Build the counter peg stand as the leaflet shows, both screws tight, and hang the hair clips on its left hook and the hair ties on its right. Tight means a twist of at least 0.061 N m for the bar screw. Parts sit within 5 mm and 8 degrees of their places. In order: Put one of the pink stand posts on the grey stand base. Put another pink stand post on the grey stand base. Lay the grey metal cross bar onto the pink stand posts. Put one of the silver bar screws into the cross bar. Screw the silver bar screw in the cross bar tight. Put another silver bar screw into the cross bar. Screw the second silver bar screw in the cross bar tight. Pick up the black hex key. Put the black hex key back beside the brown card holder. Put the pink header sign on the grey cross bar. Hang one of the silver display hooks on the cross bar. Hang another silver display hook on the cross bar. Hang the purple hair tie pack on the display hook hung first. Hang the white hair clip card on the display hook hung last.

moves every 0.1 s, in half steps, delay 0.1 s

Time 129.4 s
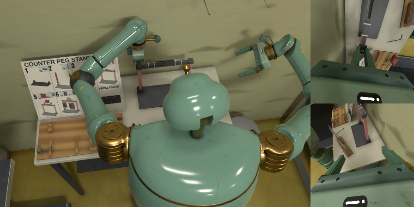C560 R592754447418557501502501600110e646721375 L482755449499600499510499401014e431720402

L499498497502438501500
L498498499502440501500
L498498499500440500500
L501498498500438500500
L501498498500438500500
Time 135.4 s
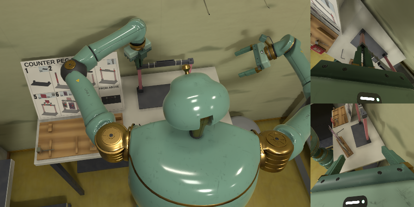C560 R592754447418557501502501600110e646721375 L481754449500600500584500554007e427705402

L500498500500578500500
L501498498501580498500
L499498497501580498500
L498498499500578500500
L500498500500578500500
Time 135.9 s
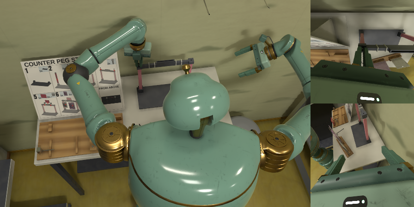C560 R592754447418557501502501600110e646721375 L481754449500600499598499482007e427710402

L501498498500578500500
L501500498500580500500
L501498498500580500500
L500498500500578500500
L500498500500578500500
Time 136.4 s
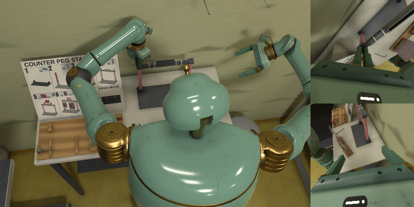C560 R592754447418557501502501600110e646721375 L481754449500600499560499420007e429716402

L500498500500580500500
L501498498500580500500
L501498498500560500500
L501498498500530500500
hold
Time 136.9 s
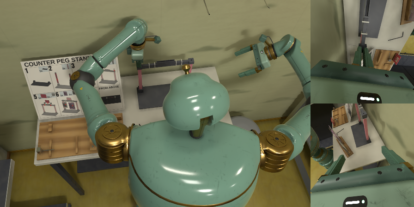C560 R592754447418557501502501600110e646721375 L482755449499600499495499400007e431721402

hold
L501498498500500500515
L501498498500500500507
hold
hold
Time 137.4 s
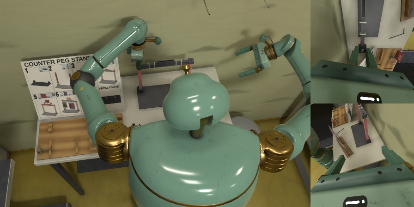C560 R592754447418557501502501600110e646721375 L482754449499600499491499400018e431721402

L498500499
hold
hold
hold
hold
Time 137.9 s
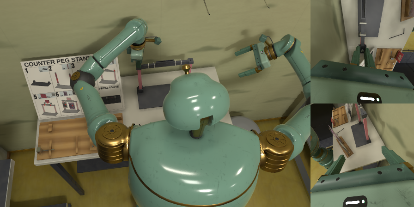C560 R592754447418557501502501600110e646721375 L482754449499600499491499400014e431721402

hold
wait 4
L501498498500486500500
L501498498500462500500
L500498500500444500500
L500498500500438500500
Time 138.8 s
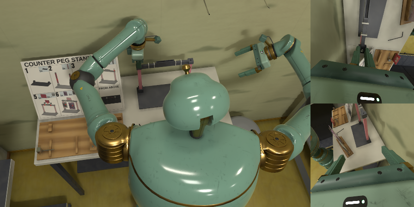C560 R592754447418557501502501600110e646721375 L482754449499600499504499400014e430720402

L501500498502438501500
L501498498502440501500
L499498497500440500500
L498498499500438500500
L500500500500438500500
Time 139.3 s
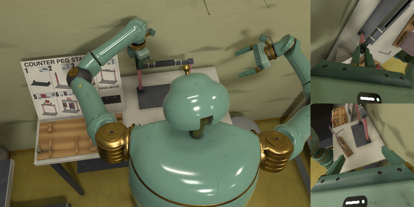C560 R592754447418557501502501600110e646721375 L481754449500600499558499419014e429715402

L500498500501440498500
L501498498501440498500
L499498497500438500500
L499500497500438500500
L500498500502440501500
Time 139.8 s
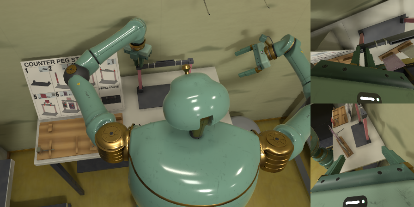C560 R592754447418557501502501600110e646721375 L481754449501600499593499464014e427711402

L500500500500440500500
L501498498500438500500
L501498498500438500500
L501498498500440500500
L500500500500440500500
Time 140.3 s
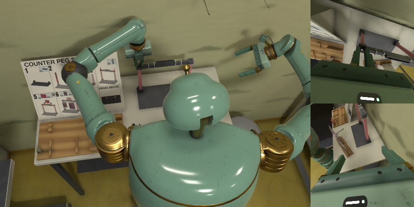C560 R592754447418557501502501600110e646721375 L481754449501600500598499521014e427707402

L500498500500438500500
L500498500500438500500
L501500498500440500500
L501498498500440500500
L500498500500438500500
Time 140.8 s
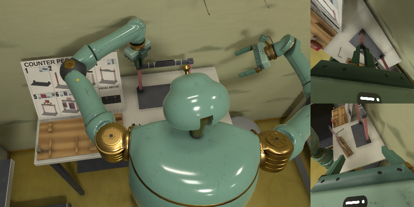C560 R592754447418557501502501600110e646721375 L481755449501600500570499571014e426703401

L500498500500438500500
L499500497500438500500
L499498497500440500500
L499500497500454500500
L500498500500478500500
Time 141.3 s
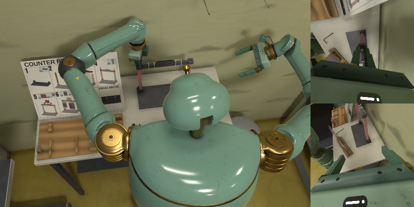C560 R592754447418557501502501600110e646721375 L481755448500600501519499598014e426699401

hold
hold
hold
L501500498
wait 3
L500498500500500500486
hold
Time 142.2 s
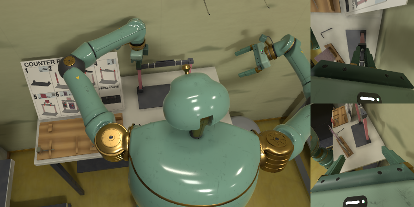C560 R592754447418557501502501600110e646721375 L481755448500600500510499600014e426698401

hold
hold
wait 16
L501498498502518501500
L501498498500548500500
L501498498500570500500
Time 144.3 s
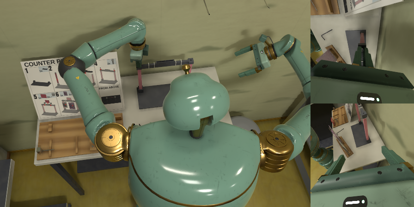C560 R592754447418557501502501600110e646721375 L481755449500600501520499598007e426699401

L501498498500578500500
L499498497500580500500
L500500500500580500500
L500498500500580500500
L501498498500578500500
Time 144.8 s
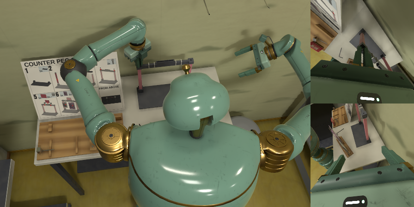C560 R592754447418557501502501600110e646721375 L481755449500600500581500559007e427704402

L499500497500578500500
L499498497500580500500
L501498498501580498500
L500500500501578498500
L500500500500578500500
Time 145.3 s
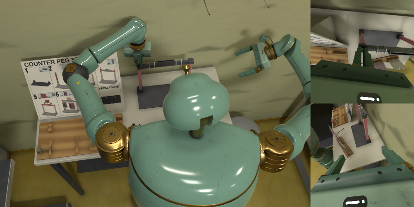C560 R592754447418557501502501600110e646721375 L481755449501600499599499489007e427709402

L499498497500580500500
L499498497500580500500
L498498499500578500500
L500498500500578500500
L501498498500580500500
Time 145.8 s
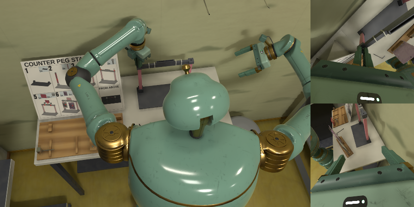C560 R592754447418557501502501600110e646721375 L481755449500600499565499424007e428714402

L501500498500580500500
L500498500500578500500
L500498500500578500500
L500500500500562500500
L501498498500530500500
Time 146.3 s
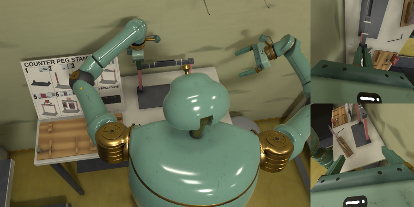C560 R592754447418557501502501600110e646721375 L481755449499600499498499400007e430720402

hold
hold
L501498498500500500514
L501498498500500500507
hold
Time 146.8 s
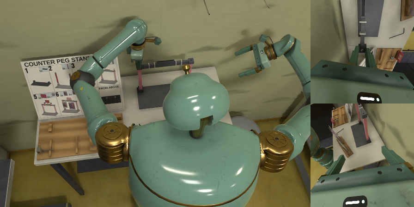C560 R592754447418557501502501600110e646721375 L482754449499600499490499400021e431721402

hold
hold
hold
hold
hold
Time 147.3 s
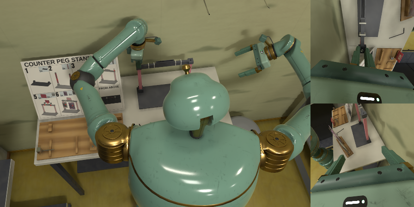C560 R592754447418557501502501600110e646721375 L482754449499600499490499400014e431721402

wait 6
L500500500500486500500
L500500500500462500500
L498498499500444500500
L498498499500438500500
L501498498500438500500
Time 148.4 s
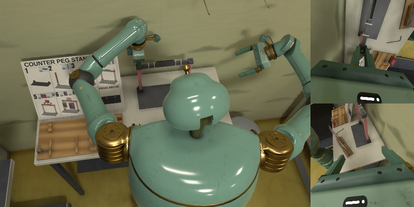C560 R592754447418557501502501600110e646721375 L481755449499600499515499401014e430719402

L501498498502440501500
L500500500502440501500
L500498500500438500500
L498498499500438500500
L498498499500440500500
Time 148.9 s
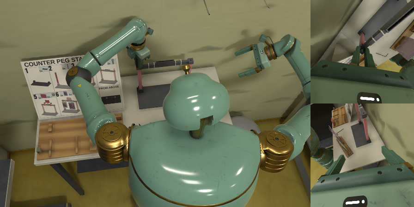C560 R592754447418557501502501600110e646721375 L481755449500600499567499426014e429714402

L501500498501440498500
L501498498503438499500
L501498498500438500500
L500498500500440500500
L500500500500440500500
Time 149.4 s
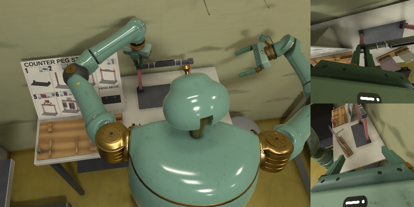C560 R592754447418557501502501600110e646721375 L481754449501600499597499475014e427710402

L500498500500438500500
L501498498500438500500
L501498498500440500500
L501500498500440500500
L501500498500438500500
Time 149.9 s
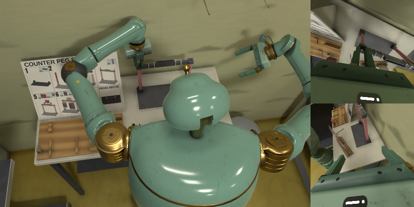C560 R592754447418557501502501600110e646721375 L481755449501600500595499532014e427706402

L501498498500438500500
L500498500500440500500
L500498500500440500500
L498500499500438500500
L499498497500438500500
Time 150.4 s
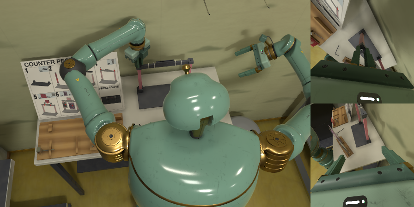C560 R592754447418557501502501600110e646721375 L481755449501600500562499579014e426702401

L501498498500438500500
L500498500500440500500
L500500500500454500500
L500498500500478500500
hold
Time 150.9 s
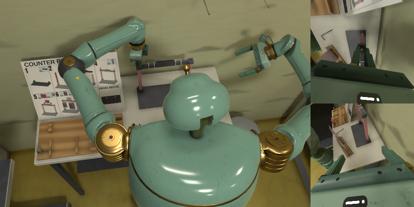C560 R592754447418557501502501600110e646721375 L481755449501600501512499599014e426699401

L499500497500500500500
hold
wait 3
L501498498500500500486
hold
hold
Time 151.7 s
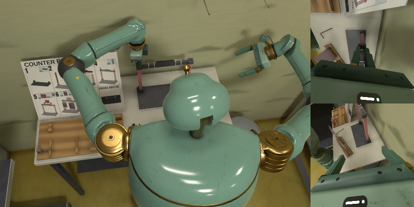C560 R592754447418557501502501600110e646721375 L481755449500600501510499600007e426698401

hold
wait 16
L500498500500518500500
L500498500500550500500
L499498497500572500500
L499498497502578501500
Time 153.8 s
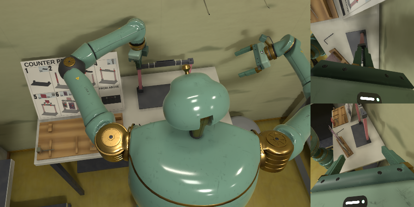C560 R592754447418557501502501600110e646721375 L481755449501600500534500594007e426700401

L501498498502578501500
L500498500500578500500
L500498500500580500500
L501498498500580500500
L501498498500578500500
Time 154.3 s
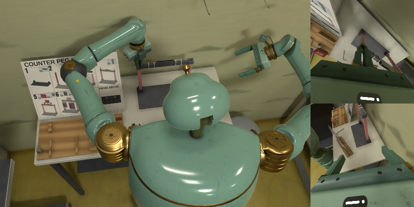C560 R592754447418557501502501600110e646721375 L481755449501600500589499546007e426705401

L498498499500578500500
L500498500500580500500
L501498498500580500500
L501498498500578500500
L500498500500578500500
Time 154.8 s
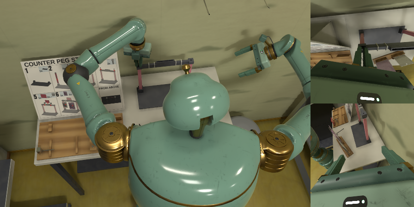C560 R592754447418557501502501600110e646721375 L481755449501600499596499474007e427710402

L500498500500580500500
L501500498500580500500
L501500498500578500500
L500498500500578500500
L500498500500580500500
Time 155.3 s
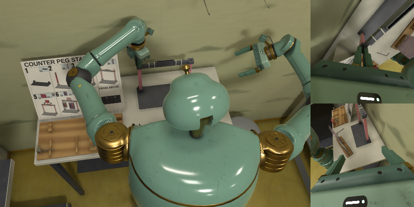C560 R592754447418557501502501600110e646721375 L481755449500600499553499415007e429715402

L503498499500580500500
L501500498500580500500
L501500498500562500500
L501500498500530500500
hold
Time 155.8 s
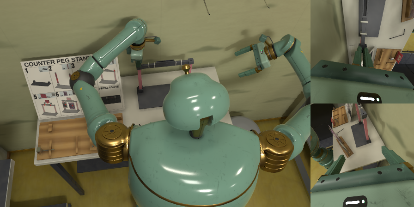C560 R592754447418557501502501600110e646721375 L481755449499600499491499400007e430721402

hold
L501498498500500500514
L500498500500500500507
hold
hold
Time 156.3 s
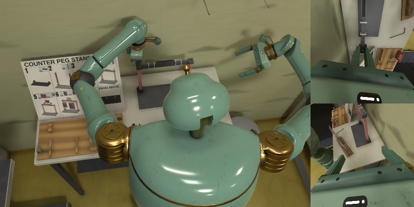C560 R592754447418557501502501600110e646721375 L481755449499600499490499401014e431721402

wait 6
L501500498
hold
hold
hold
L499498497500486500500
L499498497500462500500
L501498498500444500500
L500500500500438500500
